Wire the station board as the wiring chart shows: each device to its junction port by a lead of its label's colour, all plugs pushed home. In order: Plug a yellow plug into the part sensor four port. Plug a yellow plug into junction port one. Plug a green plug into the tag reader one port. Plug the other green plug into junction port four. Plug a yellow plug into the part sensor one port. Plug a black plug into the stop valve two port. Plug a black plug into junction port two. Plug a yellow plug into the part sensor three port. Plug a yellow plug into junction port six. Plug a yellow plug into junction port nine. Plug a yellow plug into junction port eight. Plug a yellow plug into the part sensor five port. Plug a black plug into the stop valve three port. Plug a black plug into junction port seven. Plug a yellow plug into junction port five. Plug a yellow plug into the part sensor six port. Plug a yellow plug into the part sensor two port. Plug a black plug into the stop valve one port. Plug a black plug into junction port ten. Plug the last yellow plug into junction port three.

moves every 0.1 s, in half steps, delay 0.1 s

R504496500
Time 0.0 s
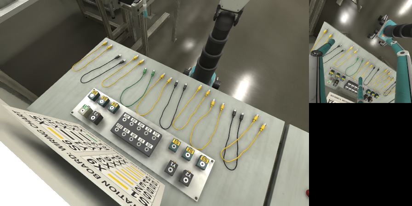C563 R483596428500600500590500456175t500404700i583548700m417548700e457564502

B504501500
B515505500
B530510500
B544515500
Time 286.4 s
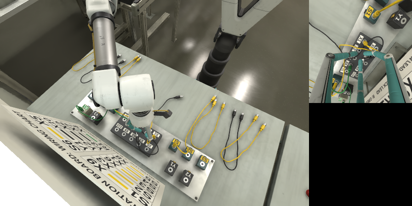C563 R484649295498600498447497415023t500482699i515509699m485509699e466552381

hold
hold
hold
hold
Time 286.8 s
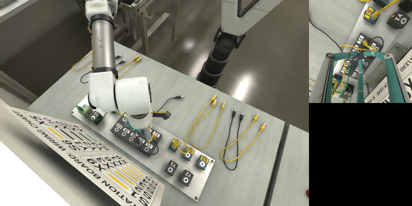C563 R483649295500600500446500416023t500482699i515509699m485509699e466552380

hold
hold
hold
hold
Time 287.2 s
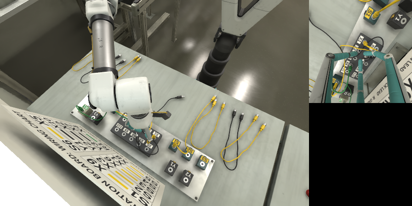C563 R484649295500600500446500416023t500482699i515509699m485509699e466552380

hold
hold
hold
hold
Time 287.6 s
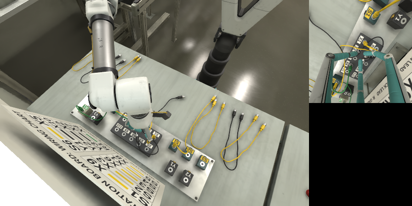C563 R484649295500600500446500416023t500482699i515509699m485509699e466552380

hold
hold
hold
hold
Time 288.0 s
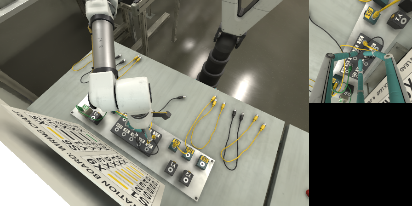C563 R484649295500600500446500416023t500482699i515509699m485509699e466552380

hold
hold
hold
hold
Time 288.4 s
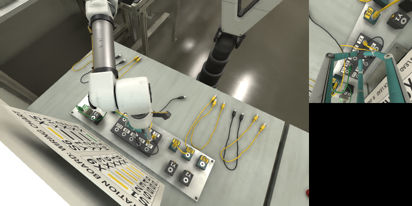C563 R484649295500600500446500416023t500482699i515509699m485509699e466552380

hold
hold
hold
hold
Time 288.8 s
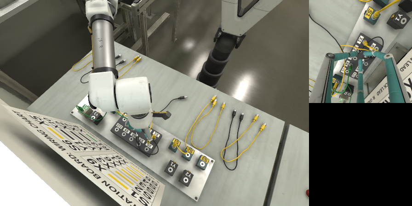C563 R484649296500600500446500416023t500482699i515509699m485509699e466552380

hold
hold
hold
hold
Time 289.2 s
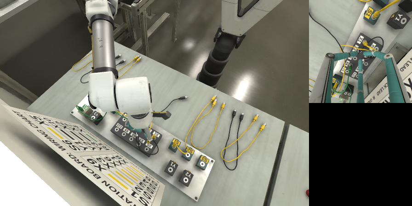C563 R484649295500600500446500416023t500482699i515509699m485509699e466552380

hold
hold
hold
hold
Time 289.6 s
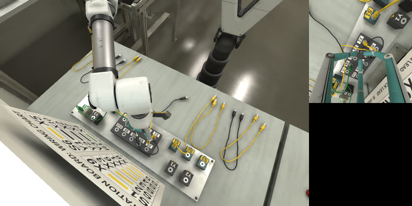C563 R484649295500600500446500416023t500482699i515509699m485509699e466552380

hold
hold
hold
hold
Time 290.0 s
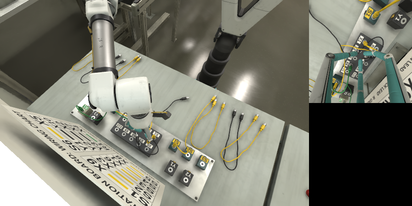C563 R484649295500600500446500416023t500482699i515509699m485509699e466552380

hold
hold
hold
hold
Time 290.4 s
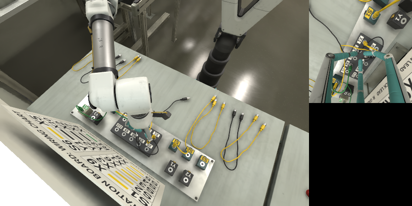C563 R484649295500600500446500416023t500482699i515509699m485509699e466552380

hold
hold
hold
hold
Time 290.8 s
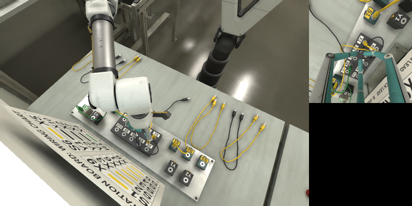C563 R484649295500600500446500416023t500482699i515509699m485509699e466552380

hold
hold
hold
hold
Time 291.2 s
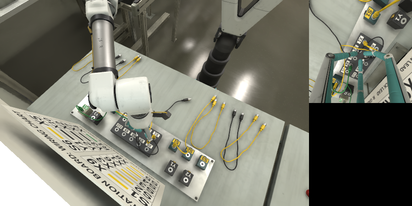C563 R484649295500600500446500416023t500482699i515509699m485509699e466552380

hold
hold
hold
R500498500500504500500t500497500i503501500m498501500
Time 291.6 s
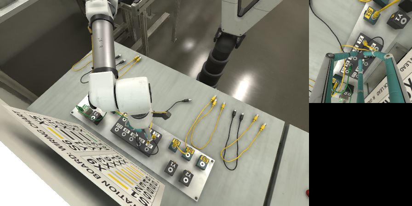C563 R484649295500600500446500416023t500482699i515509699m485509699e466552380

R496498498500512500500t500496500i504502500m496502500
R490498495500524500500
R487498493500532500500
R483498490500538502500
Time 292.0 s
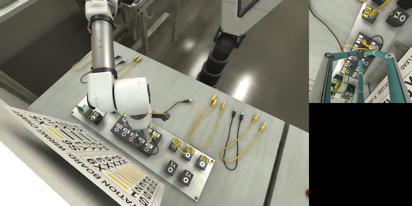C563 R483649295500600500441500419030t500479699i518511699m481511700e466552380

R481500490500542502500
R481500488500542502500
R481502490500542500500
R483502490500542500500
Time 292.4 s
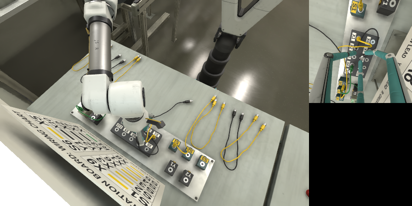C563 R479649293500600500424500435031t500478699i519511699m481511700e467553379

R483506490500542500500e507504491
R485508490500542500500
R487510491500540502500
R491510493500536502500
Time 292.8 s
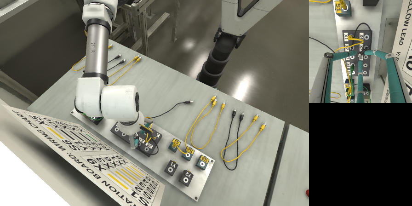C563 R476650291500600501410500455031t500478699i519511699m481511700e468554377

R492510497500530502500
R494508499500522500500
R498506500500516500500
R500502500498510500500
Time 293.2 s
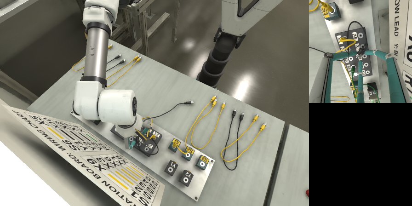C563 R474652290500600501404500473031t500478699i519511699m481511700e469555376

hold
hold
hold
hold
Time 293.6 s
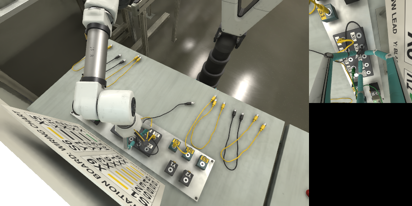C563 R474653290500600500403500477031t500478699i519511699m481511700e469555376

hold
hold
hold
hold
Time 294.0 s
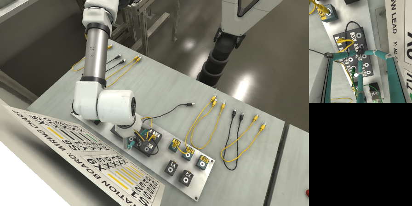C563 R474653290500600500403500477031t500478699i519511699m481511700e469555376

hold
hold
hold
hold
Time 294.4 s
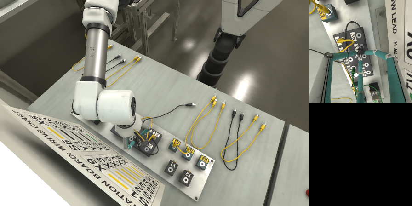C563 R474653290500600500403500477031t500478699i519511699m481511700e469555376

hold
hold
hold
hold
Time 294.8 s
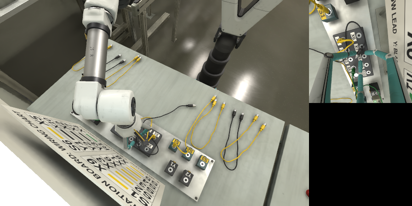C563 R474653290500600500403500477031t500478699i519511699m481511700e469555376

hold
hold
hold
hold
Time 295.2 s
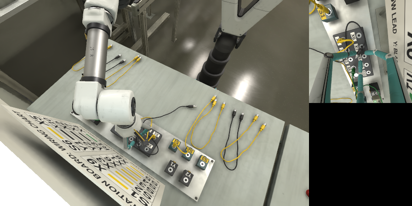C563 R474653290500600500403500477031t500478699i519511699m481511700e469555376

hold
hold
hold
hold
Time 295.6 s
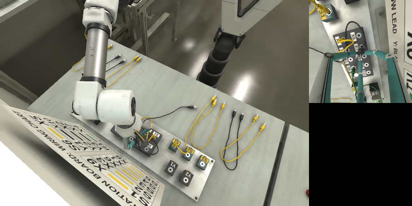C563 R474653290500600500403500477031t500478699i519511699m481511700e469555376

hold
hold
hold
hold
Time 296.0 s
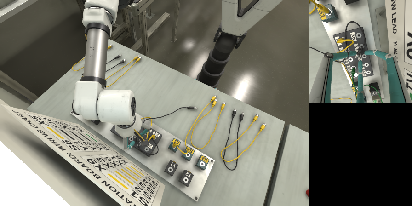C563 R474653290500600500403500477031t500478699i519511699m481511700e469555376

hold
hold
hold
hold
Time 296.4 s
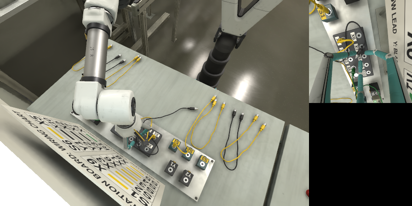C563 R474653290500600500403500477031t500478699i519511699m481511700e469555376

hold
hold
R504502502
R504506502500498500500
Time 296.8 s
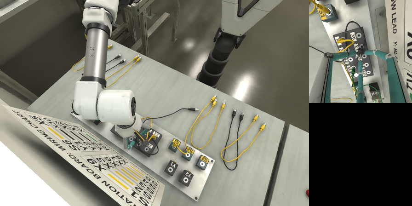C563 R474653290500600500403500477031t500478699i519511699m481511700e469555376

R504510504500496500500
R504512504
R504512502
R504512502
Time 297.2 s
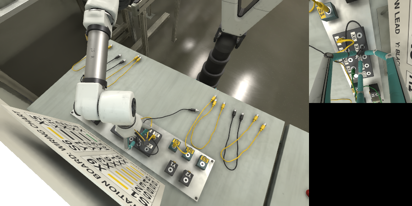C563 R474655290500600500403500476031t500478699i519511699m481511700e468556376

R502510500
R504508500
R504506500
R504504500
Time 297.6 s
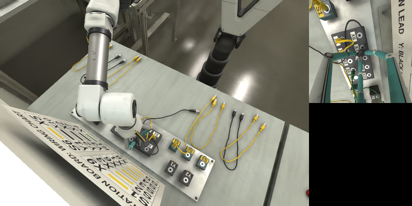C563 R474657290500600500403500476031t500478699i519511699m481511700e469557376

hold
R502502502
hold
hold
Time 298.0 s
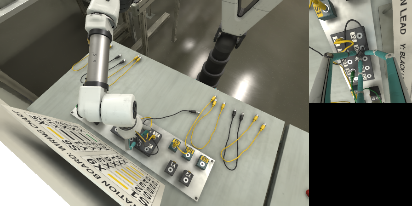C563 R474658290500600500403500476031t500478699i519511699m481511700e469558376

hold
hold
hold
hold
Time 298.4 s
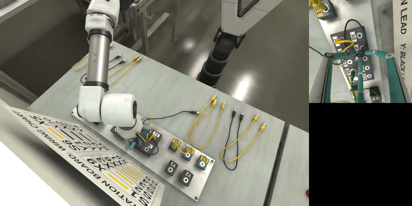C563 R474658290500600500403500476031t500478699i519511699m481511699e469558376

Rt500502500i498499500m502499500
R504498500t500504500i496498500m504498500
R504496500t500504500
Rt500504500i496498500m504498500
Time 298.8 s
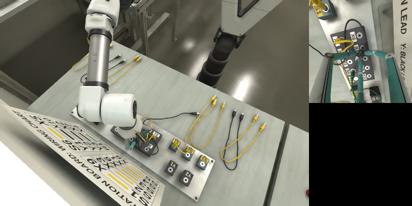C563 R474658290500600500403500476027t500480699i517510699m483510699e469558376

Rt500504500i496498500m504498500
Rt500504500i496498500m504498500
Rt500499500i496497500m500499500
Rt500503499i497497499m504497499
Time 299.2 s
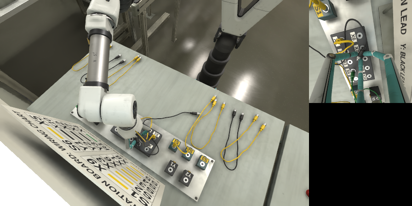C563 R474658290500600500403500476018t500484700i513508700m487508700e469558376

Rt500508497i493495497m509494496
Rt500513495i490493495m514492494
Rt500512496m511491495
Ri494494497m508489496
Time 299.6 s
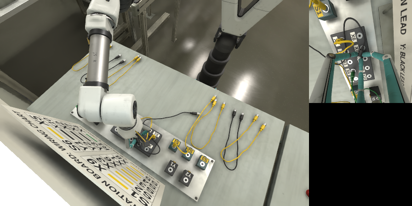C563 R474658290500600500403500476013t500485699i508506698m491509698e469558376

Rt500510497
Ri496494498m507488496
hold
R502488502
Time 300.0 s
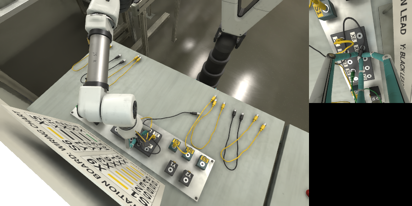C563 R474658290500600500403500476012t500485699i508506698m490508698e469558376

R502474502i496494498m507488496
R505450509
R508424519500502500500
R514414540500508500500i497494498m506488496
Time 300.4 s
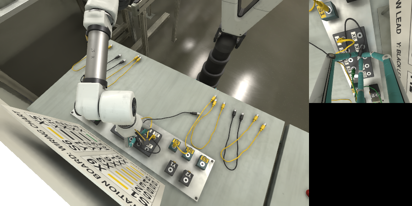C563 R474654291500600500403500476012t500485699i508506698m490507698e468556376

R524418565500514500500
R529438587502520500500e464450573
R532456600502522500500e464456581
R531474606502524500500e466466581
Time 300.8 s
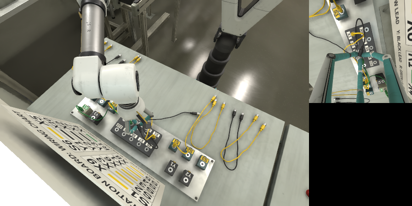C563 R477641302500600500401500484012t500485699i508506698m489504698e463547386

R533486608502524500500i498493498m507492497
R533496608502524500500
R531504608502524498500
R527512607502524498500i499492498m506493497
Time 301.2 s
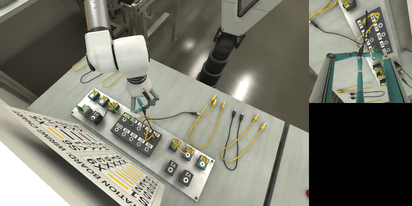C563 R482639320499600500400499498011t500485699i508506697m490504698e458542400

R523520609502524498500e467530587
R521524607502524500500
R521530607502524500500t500508497i501496500m501496499
R524532605502524500500
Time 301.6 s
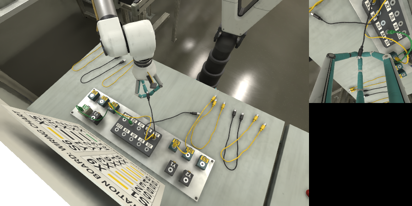C563 R486643338500600500401500512011t500485699i509505698m491504697e452545414

R528536605502524500500t500509497e481544589
R532540602502522500500t500511497
R536546600502520500500
R535552594502514500500
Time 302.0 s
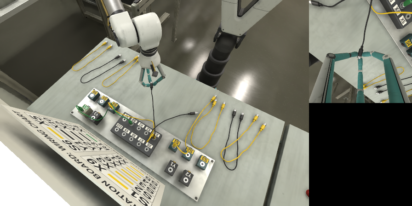C563 R490649356500600501403499526012t500485699i510506698m491505698e449551428

R535560590t500509497i500495499e493550572
R530562579
R522560563
R514548542500500500500
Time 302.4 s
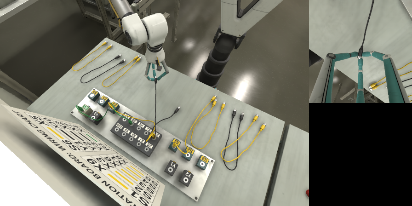C563 R495660370500600501405499530012t500485699i510506698m491505698e448558438

R510538523
R507526513
R505516507
R504508502
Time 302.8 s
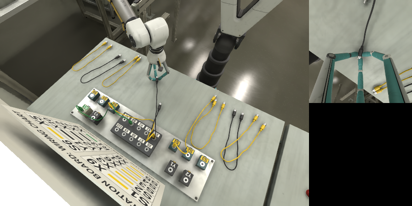C563 R496666374500600501405500530012t500485699i510506698m491505698e448562441

hold
hold
hold
hold
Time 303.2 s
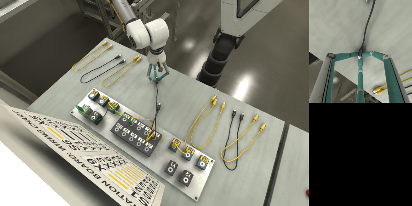C563 R496667375500600501405500530012t500485698i510506698m491505698e448562441

hold
hold
Rt500507498i499496499m500497500
Rt500502499i500499500m500499500
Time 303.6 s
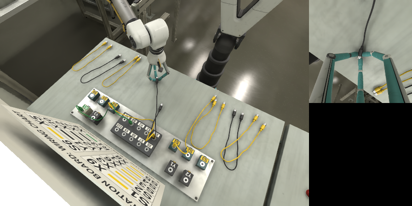C563 R496667374500600501405500530012t500485698i510506698m491505698e448562440

Rt500499500i501500500m499500500
Rt500499500i502500500m499500500
Rt500499500i502501500m498501500
Rt500498500i503501500m498501500
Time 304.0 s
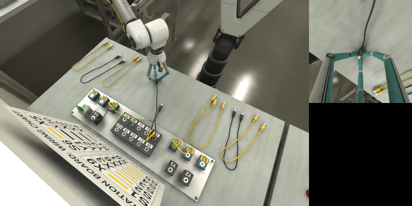C563 R496667374500600501405500530015t500483699i511507698m490506698e448562440

Rm498501500
Rt500499500i503501500m497502500
Ri503502501m496502501
Rt500499500m496502501
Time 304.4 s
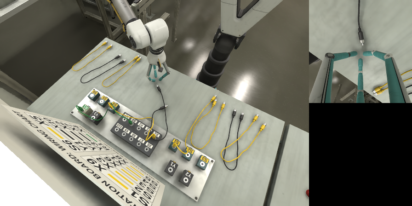C563 R496667375500600501405500530021t500482699i514508698m487508698e448562440

Rt500499501i502501501
hold
Ri501501500
hold
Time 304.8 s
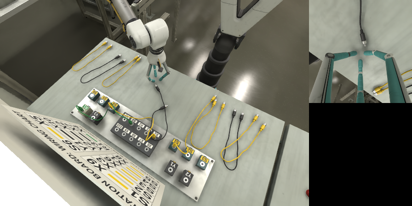C563 R496667375500600501405500530025t500481700i517509699m484509699e448562440

hold
hold
Rm499501501
Rt500499500
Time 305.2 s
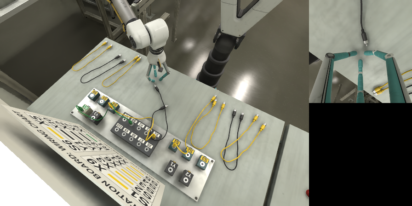C563 R496667375500600501405500530026t500481700i517510699m484509699e448562440

hold
hold
hold
hold
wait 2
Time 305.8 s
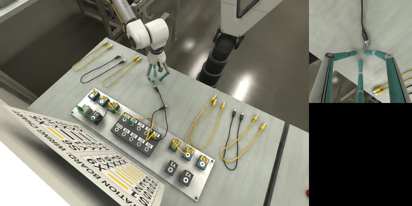C563 R496667374500600501405500530027t500480700i517510699m483510700e448562440

hold
hold
hold
hold
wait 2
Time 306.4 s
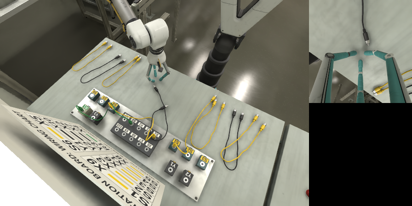C563 R496667374500600501405500530027t500480700i517510699m483510700e448562440

hold
hold
hold
hold
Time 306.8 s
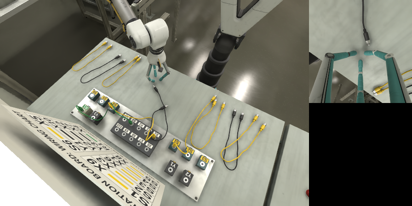C563 R496667375500600501405500530027t500480700i517510699m483510700e448562440

hold
hold
hold
hold
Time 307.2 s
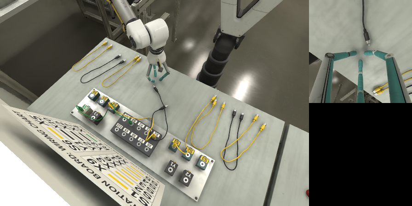C563 R496667374500600501405500530027t500480700i517510699m483510700e448562440

R502488500t500498500i503501501m498501500
R502476498498496500500
R501466494498484500500i502501500
R501464492500472500500
